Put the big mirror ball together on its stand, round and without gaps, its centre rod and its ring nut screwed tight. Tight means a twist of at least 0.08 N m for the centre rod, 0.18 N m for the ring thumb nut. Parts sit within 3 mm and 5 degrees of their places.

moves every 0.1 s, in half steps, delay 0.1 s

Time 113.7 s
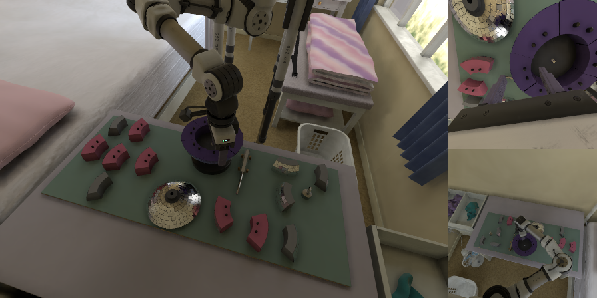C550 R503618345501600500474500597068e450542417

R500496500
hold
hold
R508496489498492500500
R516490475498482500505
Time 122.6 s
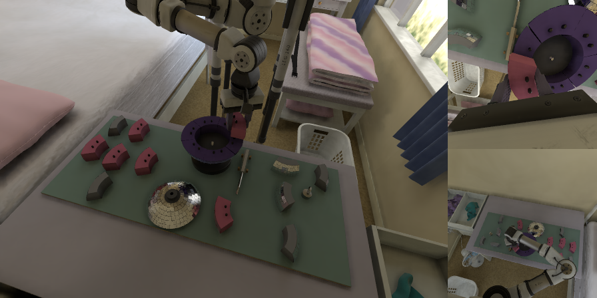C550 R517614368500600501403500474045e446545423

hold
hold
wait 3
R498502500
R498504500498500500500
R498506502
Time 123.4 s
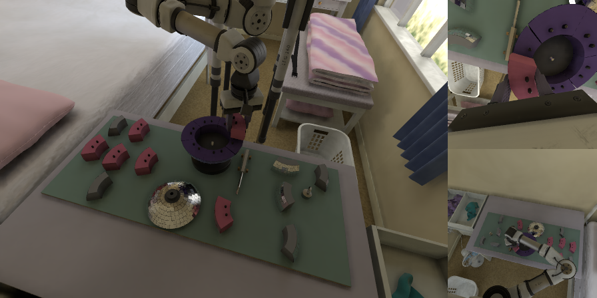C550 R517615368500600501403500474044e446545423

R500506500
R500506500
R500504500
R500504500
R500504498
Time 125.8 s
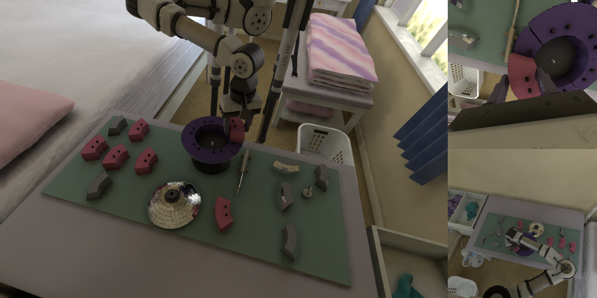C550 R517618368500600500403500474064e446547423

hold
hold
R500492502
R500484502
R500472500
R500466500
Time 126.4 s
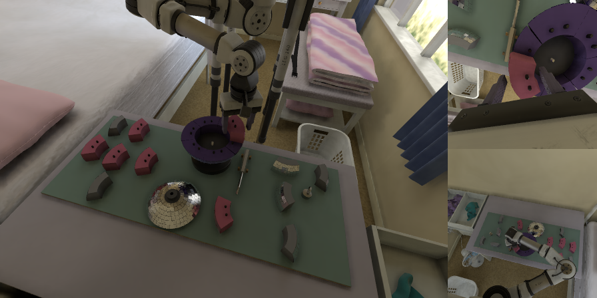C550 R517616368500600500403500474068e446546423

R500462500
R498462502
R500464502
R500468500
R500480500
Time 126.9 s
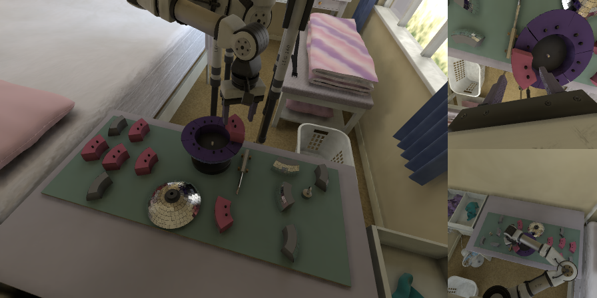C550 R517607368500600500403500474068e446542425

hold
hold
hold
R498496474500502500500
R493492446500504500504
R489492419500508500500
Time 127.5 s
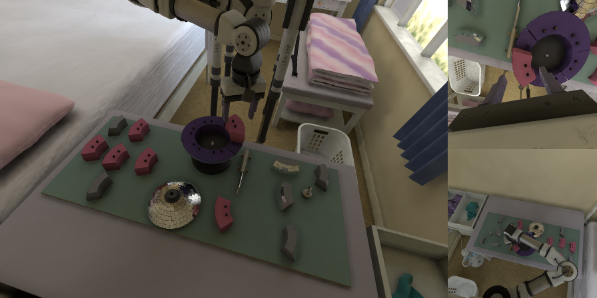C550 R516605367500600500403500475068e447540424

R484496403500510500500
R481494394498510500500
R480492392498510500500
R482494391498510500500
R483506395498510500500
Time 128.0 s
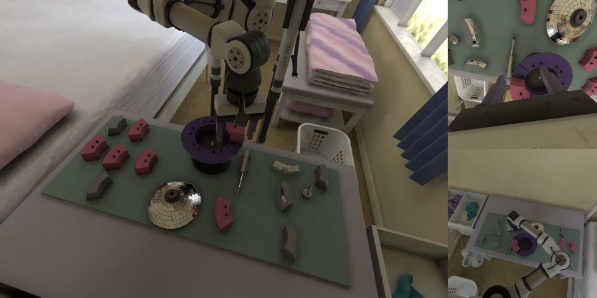C550 R512603343500600500402500482072e453541411

R484532403498508500500
R483558412498506500500
R489576421498506500500
R492584428
R492588438498504500500
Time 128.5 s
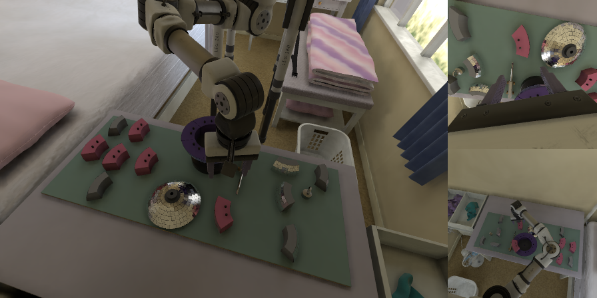C550 R508612320500600500401500489072e462548397

R492586451
R493574473
R499556492
R500540500
R502530502500502500500
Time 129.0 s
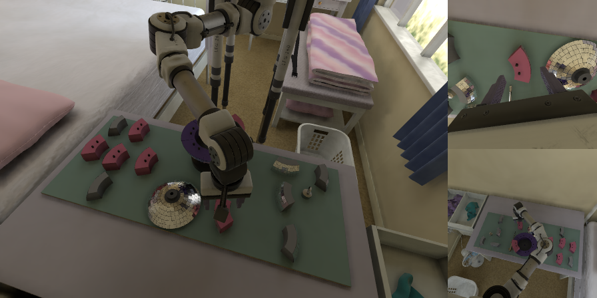C550 R507631310500600500400500491072e467559390

R502526498
R500526498
R500530500
R500532502500500500497
R502534500
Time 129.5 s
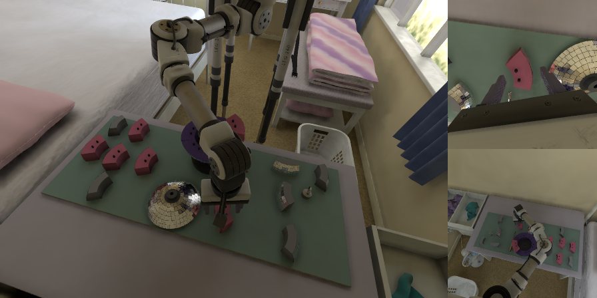C550 R507639310500600500400500492072e468562389

R500532500
R500528500500500500497
R498520500
R500512498500500500497
R500508500
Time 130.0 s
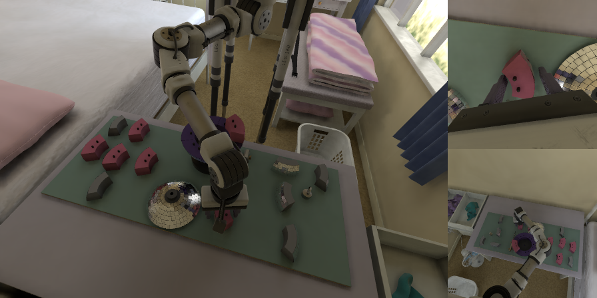C550 R507646310500600500400500492066e468566389

R500504500500500500497
hold
R498500500500500500497
R500500500
R500500500500500500497
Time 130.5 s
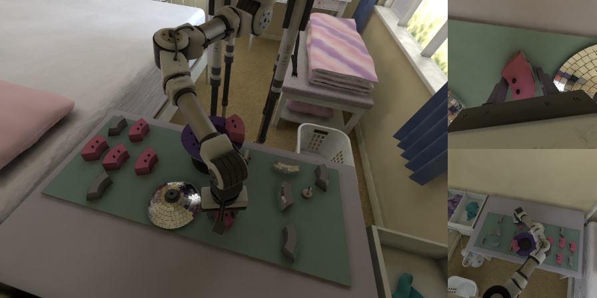C550 R507647310500600500400500492057e469567389

hold
R500500500500500500497
hold
R500500500500500500497
hold
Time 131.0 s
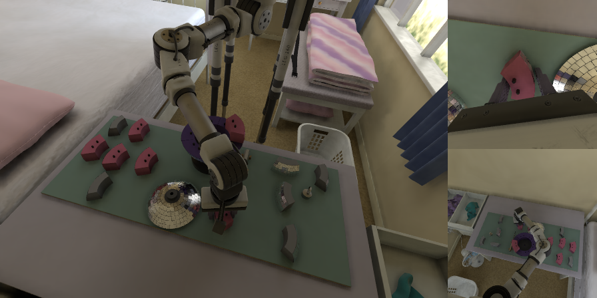C550 R507647310500600500400500492051e469567389

R500500500500500500497
hold
R500500500500500500497
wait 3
R500492500500500500497
R500484500
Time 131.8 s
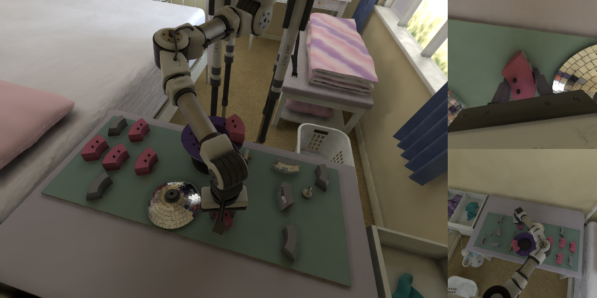C550 R507647310500600500400500492044e468567389

R502466500
R502448502
R501424504500498500500e491466508
R499410506500494500500e489462510
R502412510500482500500
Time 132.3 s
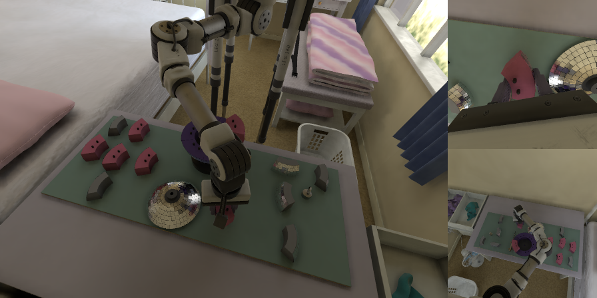C550 R507637310500600500400500491044e467562390

R504426513500470500500
R507436517500462500500
R507438519500462500500
R507438519500462500500
R509438519500460500500
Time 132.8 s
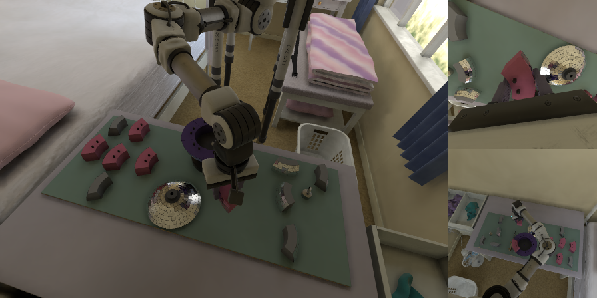C550 R508618314500600499406500467044e465553393

R509442521502460500500
R508448523502460500500
R507460527500462500500
R506470525500462500500
R506482521500460500500
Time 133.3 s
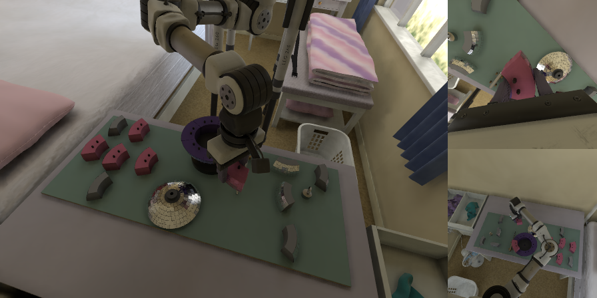C550 R510604319500600500422500437044e463546396

R505488517502460500500
R505494517500462500500
R507496517500462500500
R507498519500460500500
R505498519502460500500
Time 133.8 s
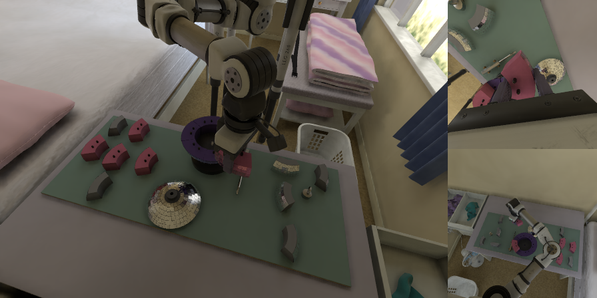C550 R512601324500600499448500415044e461545399

R503498520502462500500
R503498520500462500500
R506498521500462500500
R508498523500460500500
R508500523500460500500
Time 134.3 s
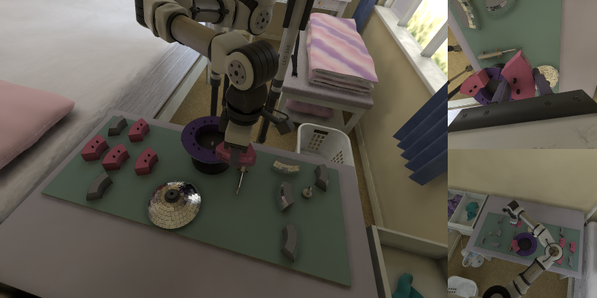C550 R513601329500600500480500402044e458546401

R508500521500462500500
R507500519502462500500
R507500519502460500500
R505500519500460500500
R506498521500462500500
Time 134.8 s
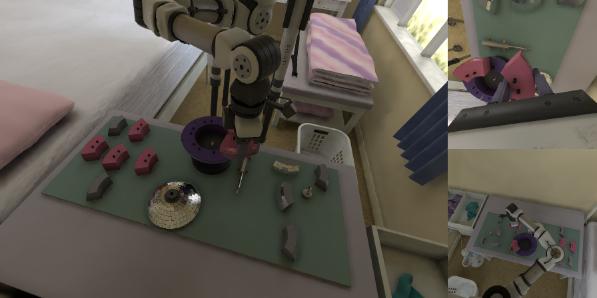C550 R515601334500600501515501401044e457547403

R505498519500462500500
R505498519500460500500
R505500517500460500500
R505502517500462500500
R505504517500462500500
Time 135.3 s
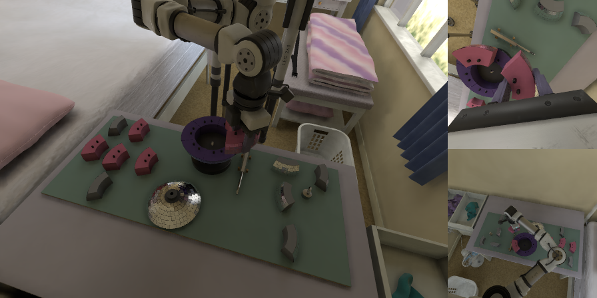C550 R516600339500600500547500412044e455548405

R503508518500462500500
R503524520502468500500
R504540522502478500500
R501548516500488500500
R493542509
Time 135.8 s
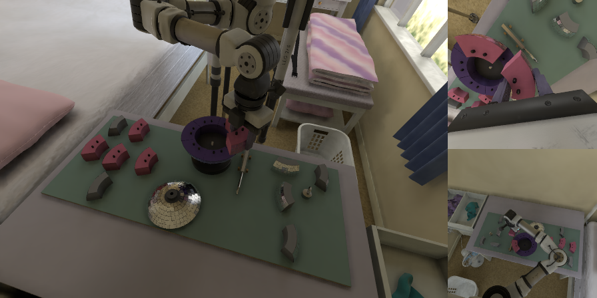C550 R517605344500600501571500429044e453551407

R487530510
R482518515
R483512517
R484508515
R488506512
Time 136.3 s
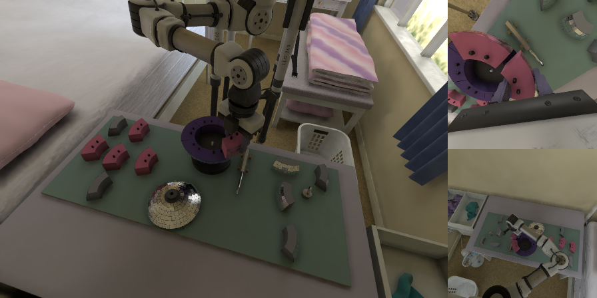C550 R514612348500600500572500431044e450555411

R489506510
R493506507
R497504505
R498504502
R498504502
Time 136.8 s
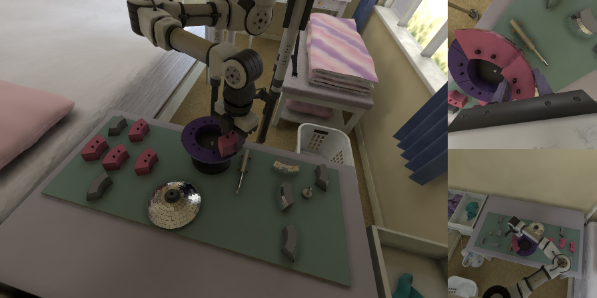C550 R512614350500600500572500430044e449556414

R498506500
R500506500
hold
hold
hold
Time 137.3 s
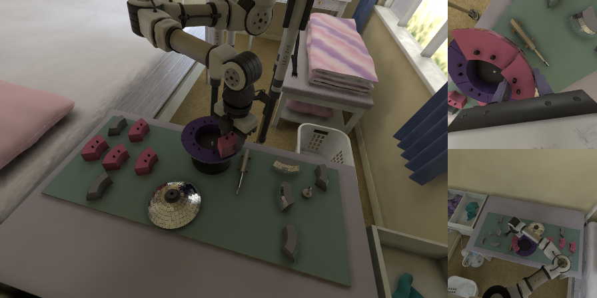C550 R512615350500600500572500430044e448556414

R500502500
R498502500
R498502502500500502500
R498502502
R500504500
R500504498
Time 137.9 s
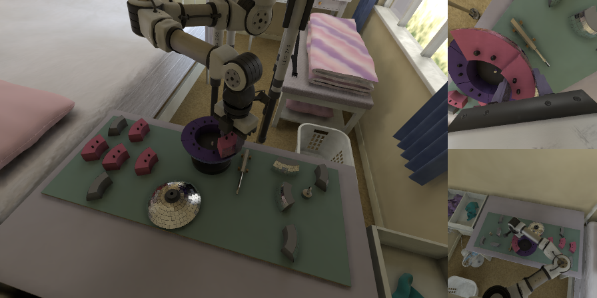C550 R512616350499600500572501430044e449556414

R502504498e500514498
R502504500e502510498
R500504500
R498506500
R500504500
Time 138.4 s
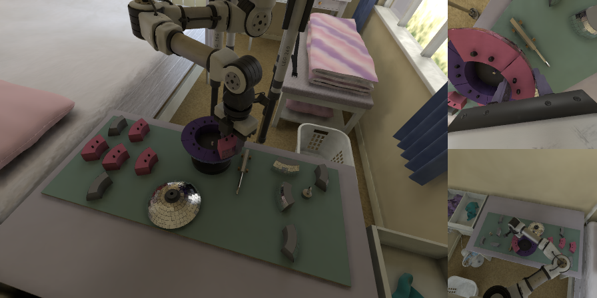C550 R512617350499600500572501430044e449558414

R500506500
R500506498
hold
R500504500
hold
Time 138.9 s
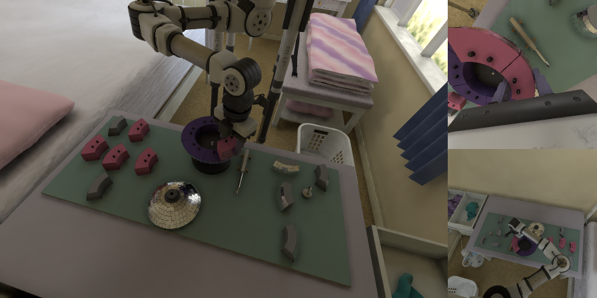C550 R512618350499600500572501430044e449558414

R500504500
hold
hold
hold
hold
hold
R500500500
hold
hold
hold
R500500500500500500524
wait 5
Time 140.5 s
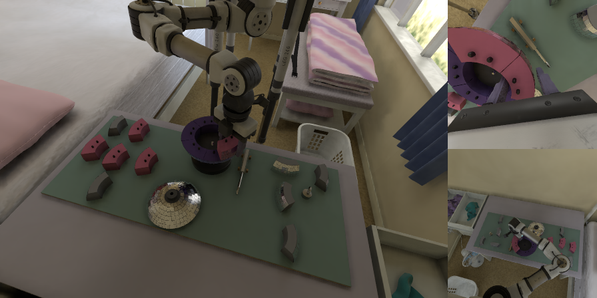C550 R512618350499600500572501430064e449558414

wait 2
R500498500
R500492500
R500484502
R500476502
R500468500
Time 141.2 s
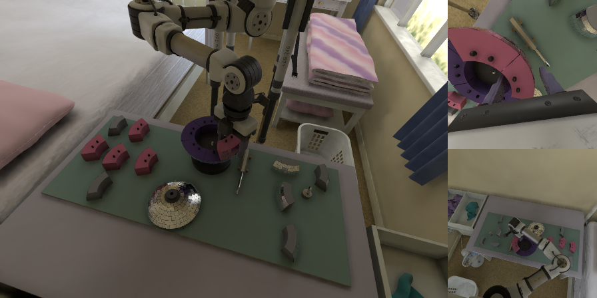C550 R512617350499600500572501430068e449558414

R498464500
R498462500
R498466502
R500472500
hold
